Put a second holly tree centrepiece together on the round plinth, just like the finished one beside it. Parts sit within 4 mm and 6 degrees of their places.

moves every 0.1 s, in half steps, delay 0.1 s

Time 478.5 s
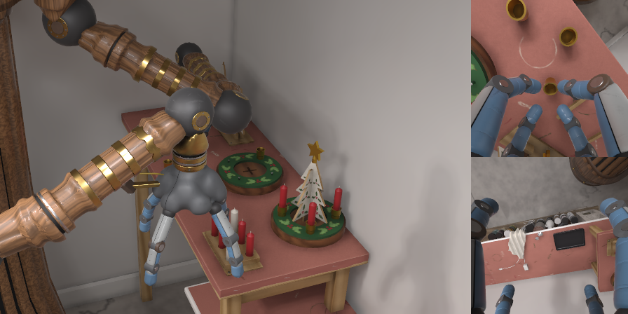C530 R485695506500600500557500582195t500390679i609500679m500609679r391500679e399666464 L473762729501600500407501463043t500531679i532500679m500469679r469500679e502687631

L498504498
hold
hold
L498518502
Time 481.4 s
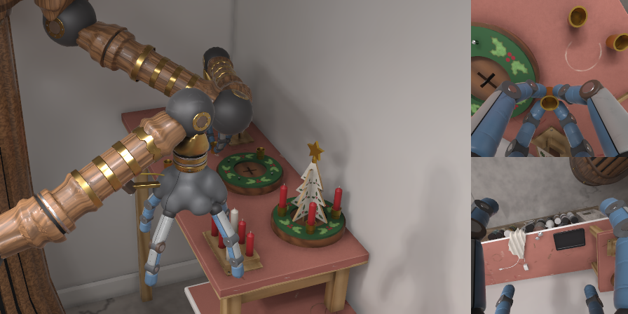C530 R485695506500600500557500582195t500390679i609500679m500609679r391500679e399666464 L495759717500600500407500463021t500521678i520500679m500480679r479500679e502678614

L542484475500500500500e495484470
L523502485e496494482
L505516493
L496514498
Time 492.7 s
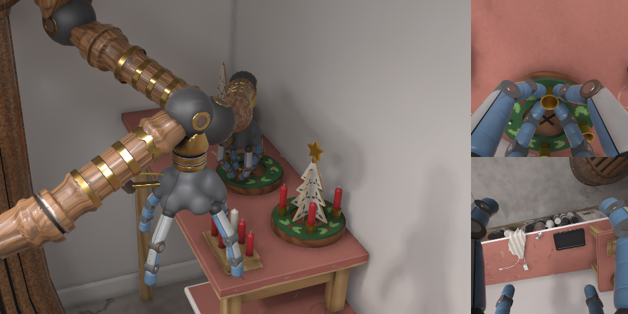C530 R485695506500600500557500582195t500390679i609500679m500609679r391500679e399665464 L513765687500600500407500462022t500521678i521500678m500480679r480501678e492670588

L498498500
hold
hold
hold
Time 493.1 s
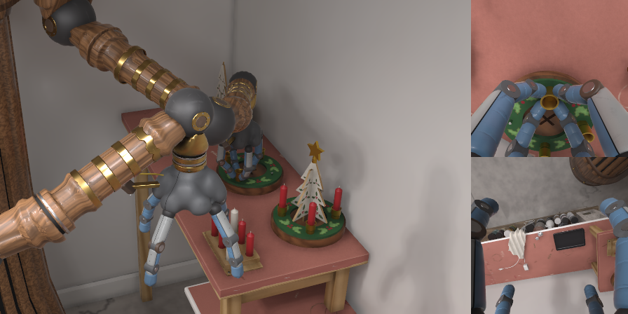C530 R485695506500600500557500582195t500390679i609500679m500609679r391500679e399665464 L513765687500600500407500462022t500521678i521500678m500480679r480501678e491670588

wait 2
Lt500493497i491501496m500510495r509499496
Lt500499500i499500500m500501500r501500500
Lt500501500i501500500m500499500r499500500
Lt500501500i501500500m500499500r499500500
Lt500502499i502500499m500498499r498500499
Lt500503499i502500499m500498499r498500499
Lt500509500i509500500m500490500r491500500
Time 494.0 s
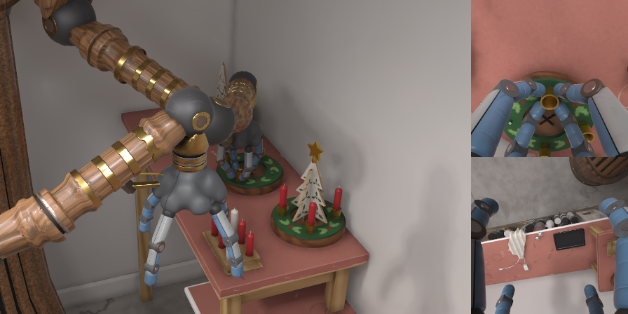C530 R485695506500600500557500582195t500390679i609500679m500609679r391500679e399665464 L513765687500600500407500462026t500523679i523500679m500478679r477501679e491670588

Lm500491500
Lt500505500i506500501
Lt500501500
L496488500
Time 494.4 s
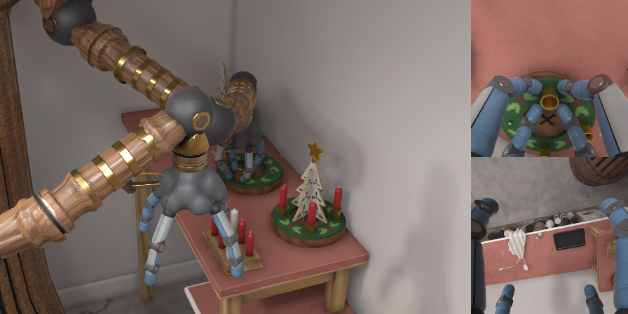C530 R485695506500600500557500582195t500390679i609500679m500609679r391500679e399665464 L513765687500600500407500462043t500532679i531500679m500469679r470501679e491670588

L496468500
L488454501
L470452503
L447464510e502486496
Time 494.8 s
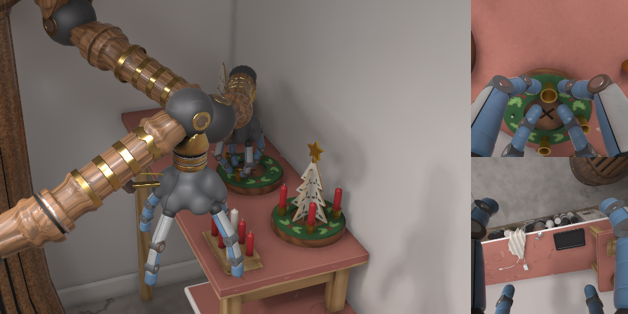C530 R485695506500600500557500582195t500390679i609500679m500609679r391500679e399665464 L512759687500600500407500462044t500531679i531500679m500468679r469501679e492668587

L421486515r500499500e500502502
L405504519e497520506
L402512519e495530511
L405514519e495532513
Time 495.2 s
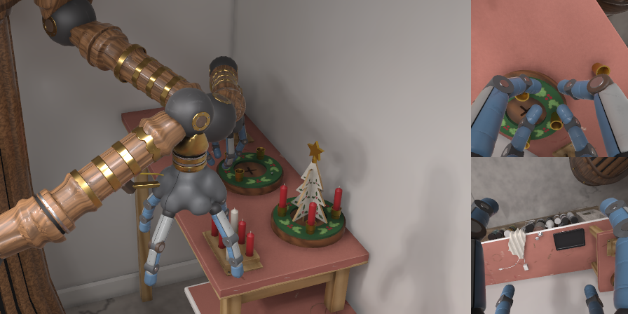C530 R485695506500600500557500582195t500390679i609500679m500609679r391500679e399665464 L496755690501600500407501463044t500531679i531500679m500468679r469500679e492669588

L413516516e498530514
L423514515
L437514511
L455516507
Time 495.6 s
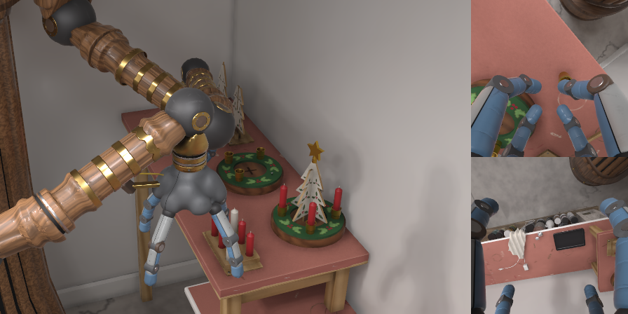C530 R485695506500600500557500582195t500390679i609500679m500609679r391500679e399665464 L478759693501600500407501463044t500532679i531500679m500468679r469500679e492676592

L476522503
L492520501
hold
hold
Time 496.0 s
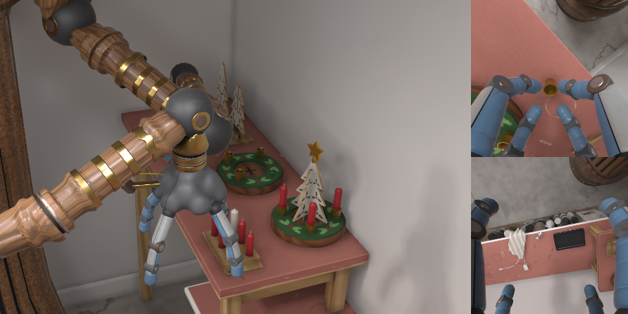C530 R485695506500600500557500582195t500390679i609500679m500609679r391500679e399665464 L472763694501600500407500463044t500532679i531500679m500468679r469500679e491681594

L498498500
hold
L496508500
L494530503
L494542503e494512501
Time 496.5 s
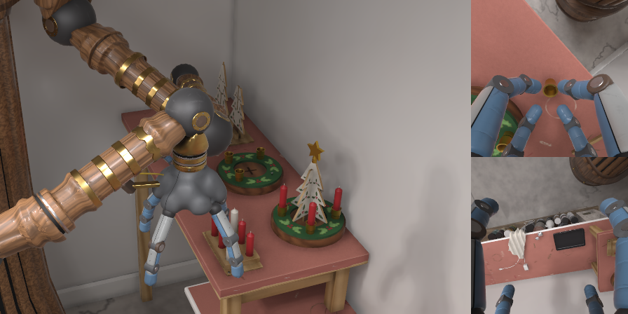C530 R485695506500600500557500582195t500390679i609500679m500609679r391500679e399665464 L472764694500600500407500462044t500532679i531500679m500468679r469500679e490681594

L496538502e494510501
L498524500500500500500
L496510498
hold
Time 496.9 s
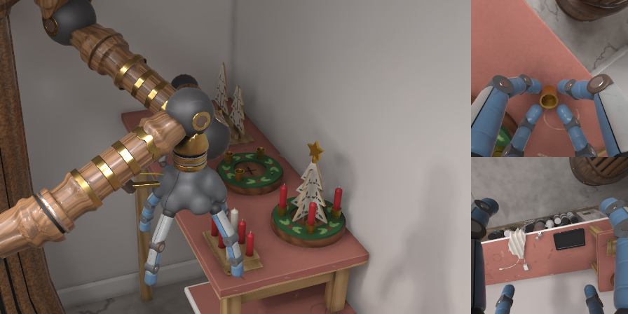C530 R485695506500600500557500582195t500390679i609500679m500609679r391500679e399665464 L471773695500600500407500463044t500532679i531500679m500468679r469500679e489684595

L498498500
hold
Lt500495500i495500500m500505500r505500500
Lt500489500i489500500m500511500r511500500
Lt500488500i488500500m500512500r512500500
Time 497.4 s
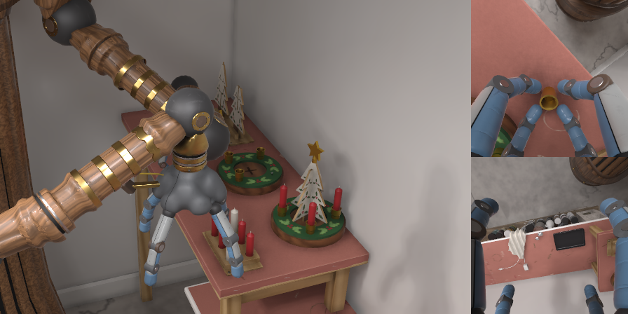C530 R485695506500600500557500582195t500390679i609500679m500609679r391500679e399665464 L471773694500600500407500463042t500531679i531500679m500469679r469500679e489685595

Lt500496500i497500499m500504499r503500499
Lt500496497i492500496m500507496r508500496
Lt500492494i487500492m500513492r513500492
Lt500488494i482500491m500517491r517500491
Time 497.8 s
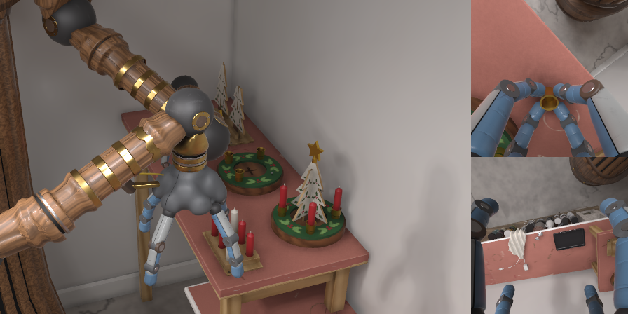C530 R485695506500600500557500582195t500390679i609500679m500609679r391500679e399665464 L471773694500600500407500463025t500522679i523500678m500477678r478500678e489685595

Lt500491496i486500493m500513493r513500493
L498486500t500494497i490499495m500510495r510500495
L498464500
L506442499
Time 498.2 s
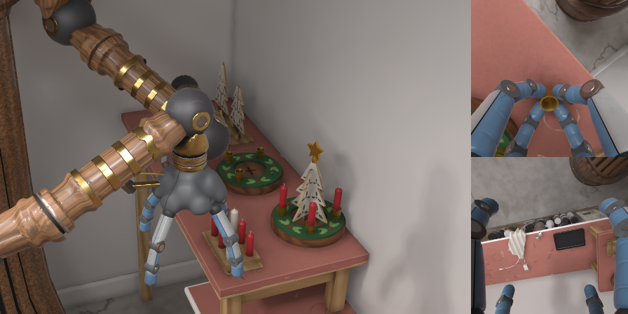C530 R485695506500600500557500582195t500390679i609500679m500609679r391500679e399665464 L471772694500600500407500463022t500520678i521500678m500479678r479500678e489684594

L526428499t500493496i488500494m500511495r511501495e515456488
L552430498t500492496i487500493m500513494r512501494e517446486
L582450499t500490495i485500492m500515493r514500493e515448486
L599468499i484499492m500515492r515500492
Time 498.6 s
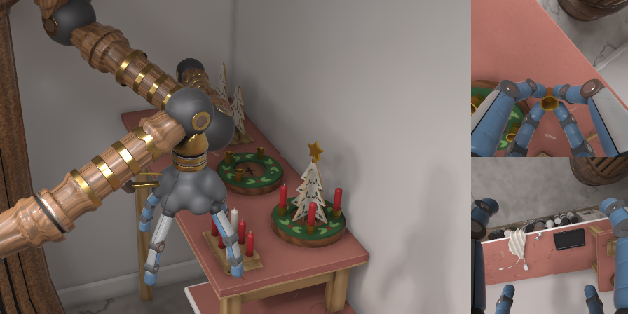C530 R485695506500600500557500582195t500390679i609500679m500609679r391500679e399665464 L478758694500600500407500462022t500521678i521501678m500479678r479500678e492676593

L605478500
L605484500
L603486501e513470505
L605486500
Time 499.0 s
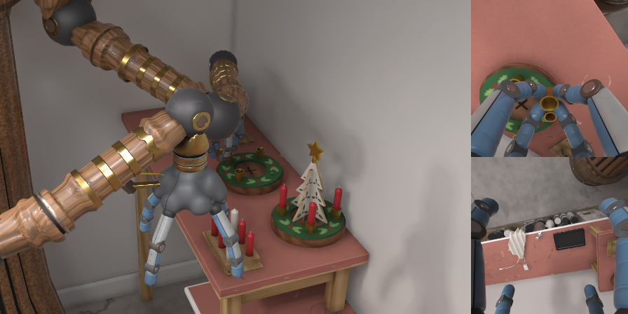C530 R485695506500600500557500582195t500390679i609500679m500609679r391500679e399665464 L501753694499600500407499462022t500520678i521500678m500479678r480500678e495669592

L605488500
L602492499
L597496499e514488519
L580506499e515492523
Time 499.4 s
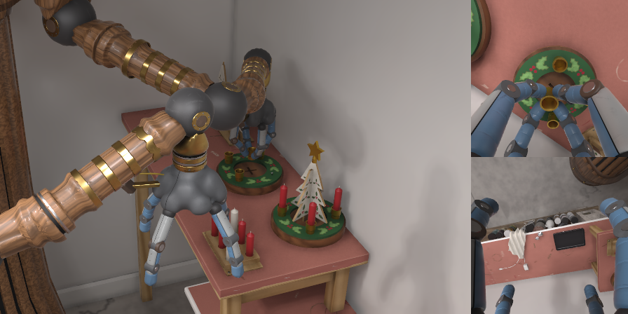C530 R485695506500600500557500582195t500390679i609500679m500609679r391500679e399665464 L525751695499600500407499462022t500520678i521500678m500479678r480500678e498664596

L552522500e506506513
L524532499
L504532498
L496522498
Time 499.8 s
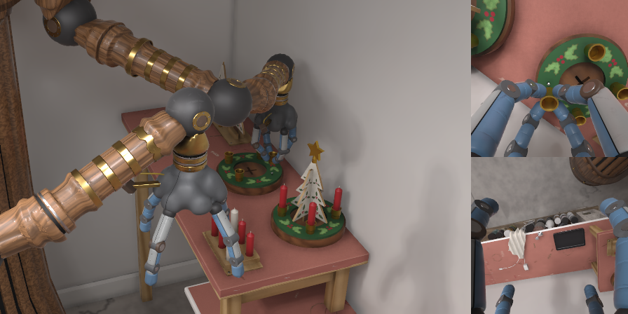C530 R485695506500600500557500582195t500390679i609500679m500609679r391500679e399665464 L538755695499600500407499462022t500520678i521500678m500479678r480500678e500665600

hold
L496500498
hold
L496498500
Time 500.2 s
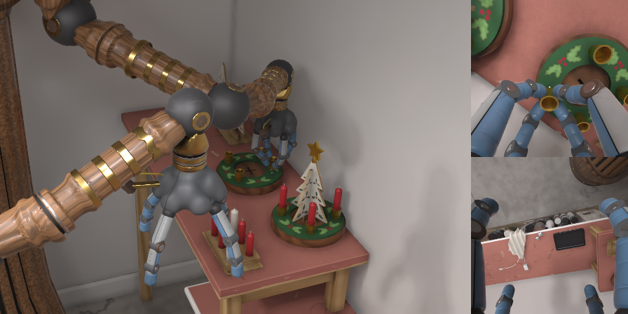C530 R485695506500600500557500582195t500390679i609500679m500609679r391500679e399665464 L538759694500600500407500463022t500520678i521500678m500479678r480500678e500667600

hold
hold
hold
L496496500
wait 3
L498500498
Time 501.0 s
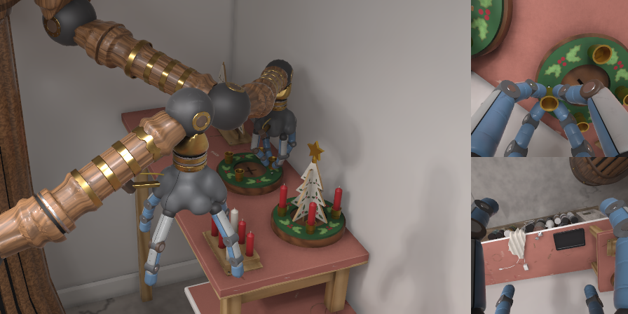C530 R485695506500600500557500582195t500390679i609500679m500609679r391500679e399665464 L538759695500600500407500463022t500520678i521500678m500479678r480500678e500667600

L498504500
L498506500
L498506500
L498508500
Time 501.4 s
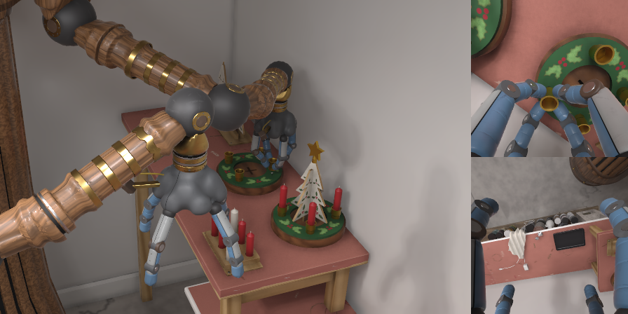C530 R485695506500600500557500582195t500390679i609500679m500609679r391500679e399665464 L538760695500600500407500463022t500520678i521500678m500479678r480500678e500668600

L496508500
L496506500
L498506500i484500492r514501493
L498508498
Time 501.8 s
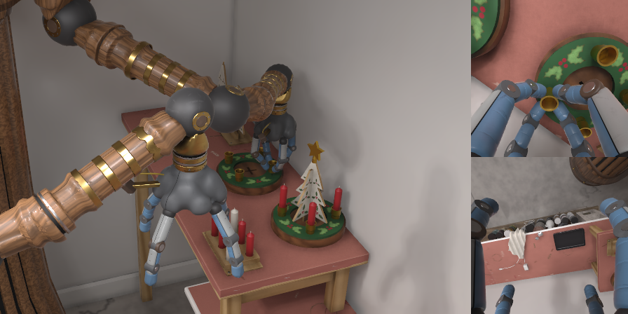C530 R485695506500600500557500582195t500390679i609500679m500609679r391500679e399665464 L538762695500600500407500462022t500520678i521500678m500479678r480500678e500669601

L496508498
L496508500
L498508500e500500500
L498506500
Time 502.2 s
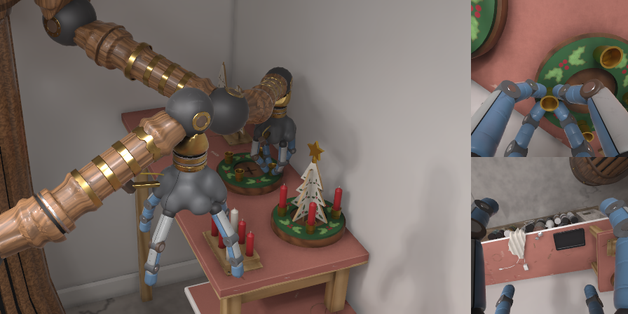C530 R485695506500600500557500582195t500390679i609500679m500609679r391500679e399665464 L538765695500600500407500463022t500520678i521501678m500479678r479500678e499670601

L498506498
L496506500
L498498500
hold
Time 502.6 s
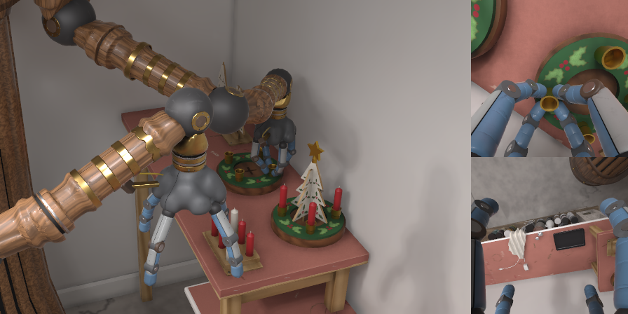C530 R485695506500600500557500582195t500390679i609500679m500609679r391500679e399665464 L538765695500600500407500463022t500520678i521501678m500479678r479500678e499670601

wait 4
Li485500492m501514493
Lt500495497i493500496m500507497r507500497
Lt500501500i500500501m499500500r500500501
Li501500500m500499500r499500500
Lt500501500i501500500m500498500r498500500
Lt500502499i502500499m500498499r498500499
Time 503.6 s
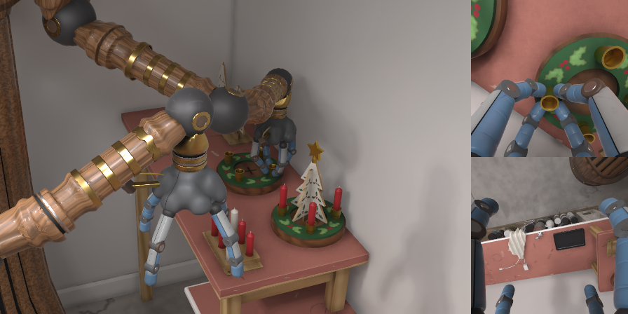C530 R485695506500600500557500582195t500390679i609500679m500609679r391500679e399665464 L538765695500600500407500463025t500522678i522501679m499478678r478500679e499670601

Lt500503500i503500500m500497500r497500500
Lt500509500i509499500m500492500r492500500
Lt500507501m500493501
Lm500494501
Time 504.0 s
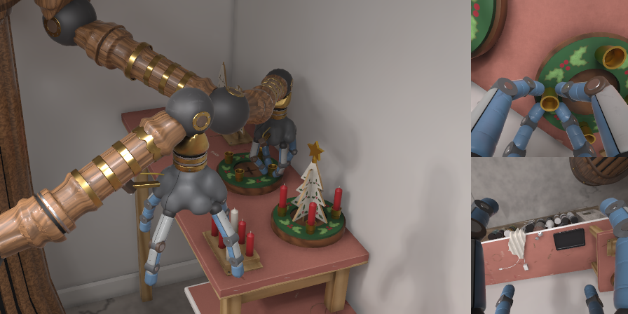C530 R485695506500600500557500582195t500390679i609500679m500609679r391500679e399665464 L538766695500600500407500463036t500528678i527501678m499473678r473500678e499670601

hold
L496482498
L496460498t500501500
L488446485500506500500
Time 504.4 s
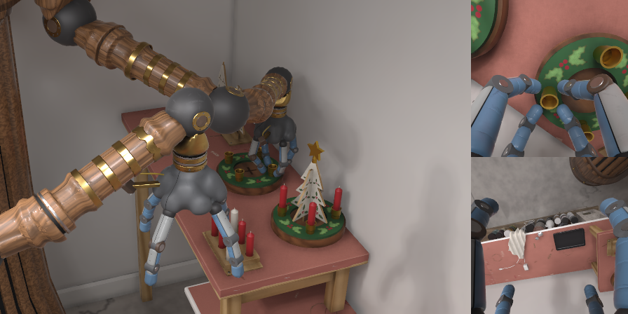C530 R485695506500600500557500582195t500390679i609500679m500609679r391500679e399665464 L538763695500600500407500463042t500531679i532500678m499469679r469500678e499670601

L473446461500514500500e483474454
L462456434500520500500e466478431
L452470417500524500500e450486417
L445480408500526502500e438494412
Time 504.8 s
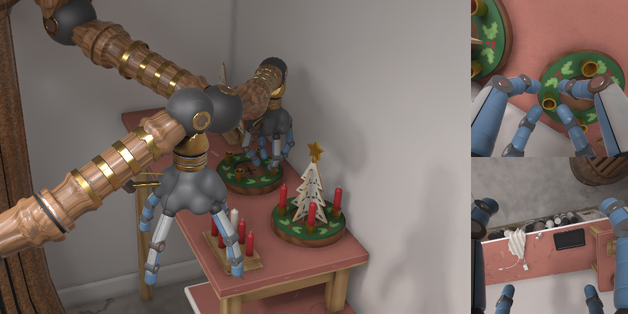C530 R485695506500600500557500582195t500390679i609500679m500609679r391500679e399665464 L532753684501600500404501474043t500532678i532500678m499469679r469500678e495665591

L443484406500530502500e430498413
L443488408498532502500e426496418
L443488408498532502500
L445488408498532502500
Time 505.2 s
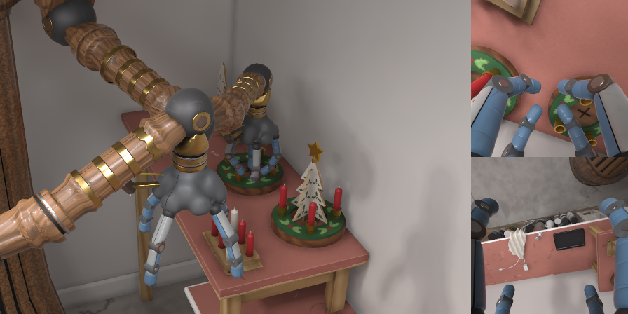C530 R485695506500600500557500582195t500390679i609500679m500609679r391500679e399665464 L520750663501600500400501496043t500532678i532500678m499469679r469500678e480663572

L445490408500532502500e410496432
L445492408500532502500e404488432
L443492408498530500500e401486439
L446490411498528500500e397488445
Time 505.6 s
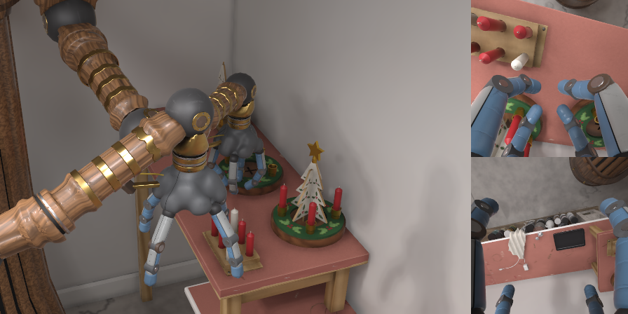C530 R485695506500600500557500582195t500390679i609500679m500609679r391500679e399665464 L508747642501600500402500521043t500532678i532500678m499469679r469500678e459662555

L448492415498524502500e400486453
L455494425498518502500e411484464
L463496438498514502500e427486474
L475506460500508502500e452492485
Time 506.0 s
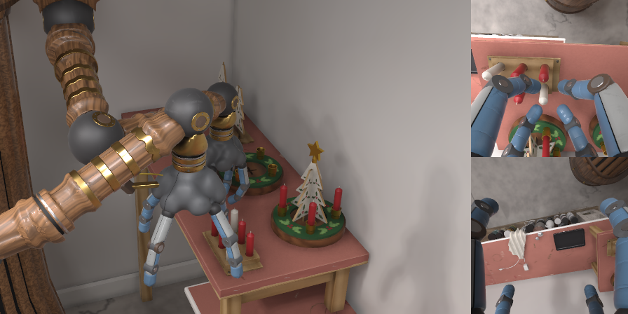C530 R485695506500600500557500582195t500390679i609500679m500609679r391500679e399665464 L498746624501600500407501537043t500532678i532500678m499469679r469500678e437659544

L490520485e484506498
L498520500
L500508504498500500500
hold
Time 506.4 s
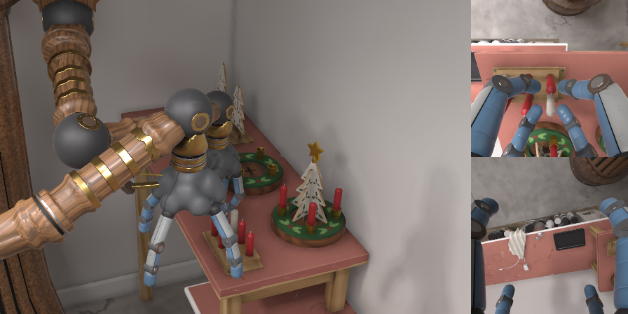C530 R485695506500600500557500582195t500390679i609500679m500609679r391500679e399665464 L496749620500600500408500539043t500532678i532500678m499469679r469500678e430659542

hold
hold
hold
L500500502
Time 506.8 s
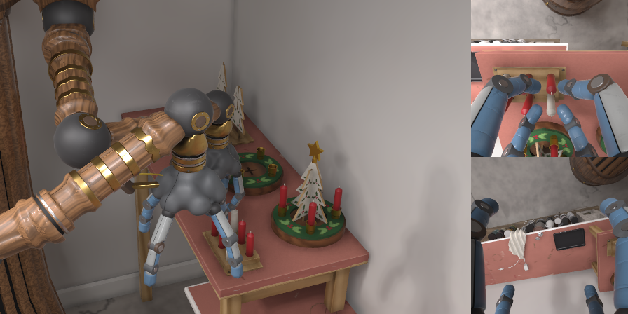C530 R485695506500600500557500582195t500390679i609500679m500609679r391500679e399665464 L496749620500600500408500539043t500532678i532500678m499469679r469500678e430659542

L502502504
hold
hold
L498502502
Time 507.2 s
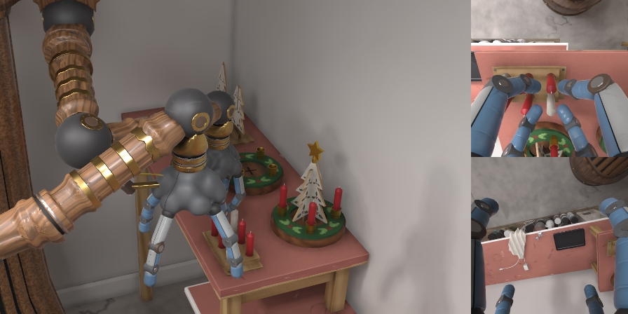C530 R485695506500600500557500582195t500390679i609500679m500609679r391500679e399665464 L496749621500600500408500539043t500532678i532500678m499469679r469500678e431659543

L496516504
L497530508
L497536506
L496536504
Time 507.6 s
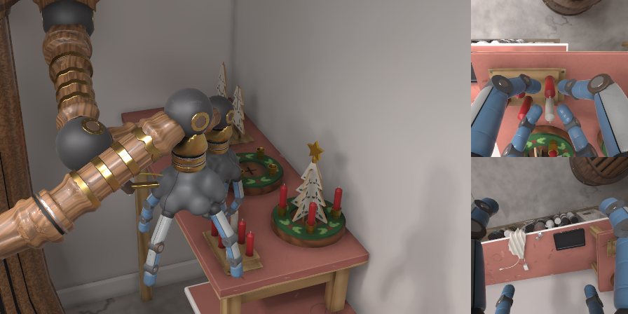C530 R485695506500600500557500582195t500390679i609500679m500609679r391500679e399665464 L496754621500600500408500539043t500532678i532500678m499469679r469500678e431662543

L498532502
L498524504
L498512502
hold
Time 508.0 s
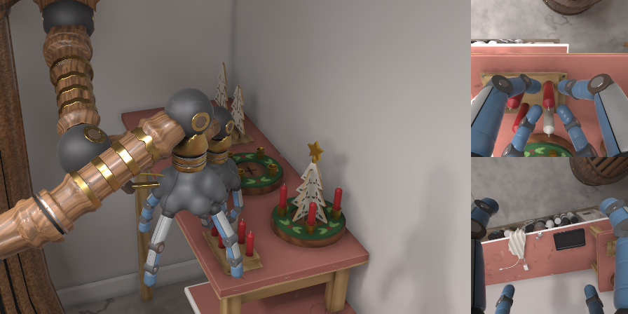C530 R485695506500600500557500582195t500390679i609500679m500609679r391500679e399665464 L496760622500600500408500539043t500532678i532500678m499469679r469500678e430666544

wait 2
Lt500496500i496500500m501504500r504500500
hold
Lt500496500i496500500m500505500
Lt500496500i496500500m500505500r504500500
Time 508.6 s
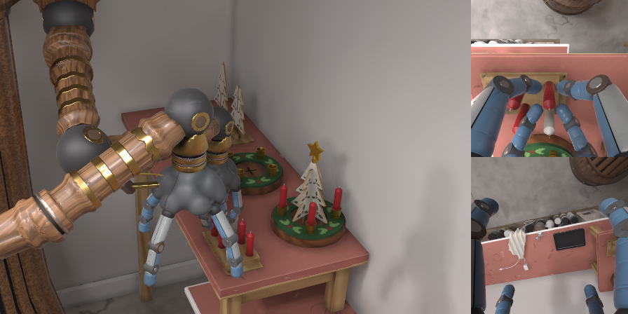C530 R485695506500600500557500582195t500390679i609500679m500609679r391500679e399665464 L496760621500600500408500539038t500529679i529500679m500471679r471500678e430667544

Lt500496500i496500500m500505500r504500500
Lt500496500i496500500m500505500
Lt500496500i495500500m500505500r504500500
Lt500496500i495500500m500505500r504500500
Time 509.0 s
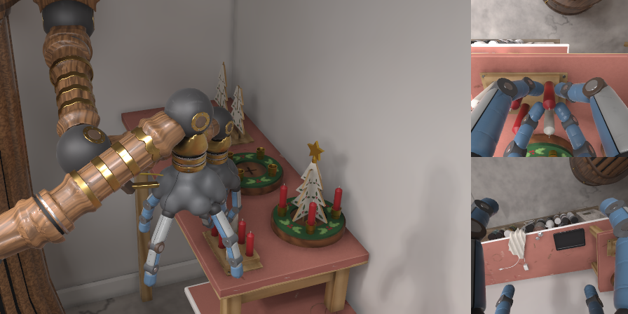C530 R485695506500600500557500582195t500390679i609500679m500609679r391500679e399665464 L496760621500600500408500539028t500524679i525500679m500477679r476500678e430667544

Lt500496500i495500500m500505500r504500500
Lt500496500i495500500m500506500r504500500
Lt500496500i495500500m500506500r504500500
Lt500501500i495500500m500501499r505500500
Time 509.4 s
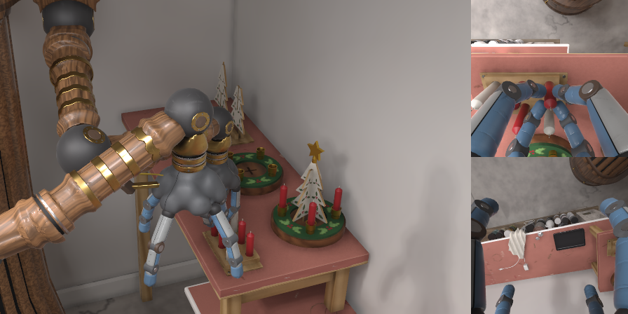C530 R485695506500600500557500582195t500390679i609500679m500609679r391500679e399665464 L496760621500600500408500539018t500520679i520500679m500482679r480500679e430667544

L498490502t500501500i495500500m500500499r500499500
L498472502t500496498i495500497m500507496r505500497e506478495
L500458504t500490496i489500493m500515493r511500493
L503452510t500487493i483500488m500521489r518500489
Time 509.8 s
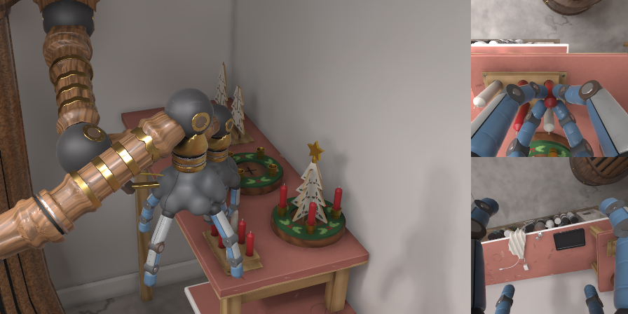C530 R485695506500600500557500582195t500390679i609500679m500609679r391500679e399665464 L496757621500600500408500539018t500520679i517500680m500482679r480500679e430664544

L509454529t500487493i483500489r518500489
L521458558i484500490r518500490
L527464579e586502529
L530468589e597504539
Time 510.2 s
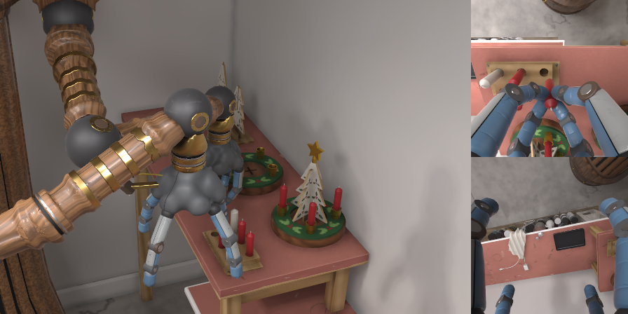C530 R485695505500600500557500582195t500390679i609500679m500609679r391500679e399665464 L498747628500600500408500539014t500518678i516500678m500484679r482500678e437662545

L531472593i484500491e598506545
L529476595e597510554
L531480597e593514560
L531484597e590512564
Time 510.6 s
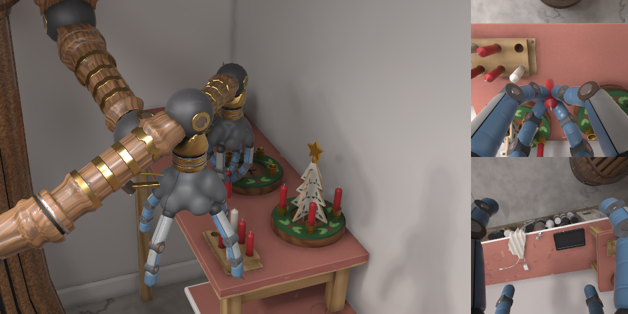C530 R485695506500600500557500582195t500390679i609500679m500609679r391500679e399665464 L505741648500600499408500539014t500518678i516500678m500484679r482500678e460663555

L531490597e584514569
L533494597e579514574
L533498597e573514576
L531498597e569508579
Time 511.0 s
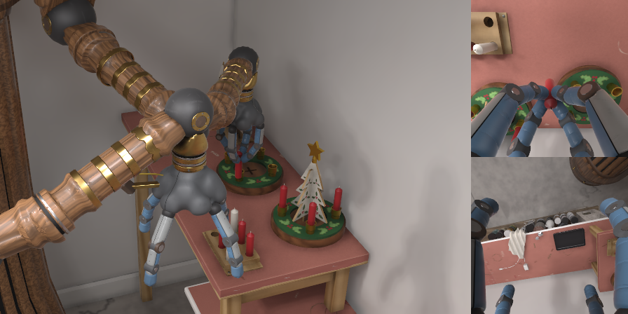C530 R485695506500600500557500582195t500390679i609500679m500609679r391500679e399665464 L512739669499600499408500539014t500518678i516500678m501484679r482500678e480665572

L531496597i485499491m499520488e563506581
L531496595e558504584
L531498595e552504583
L531498595e546506583
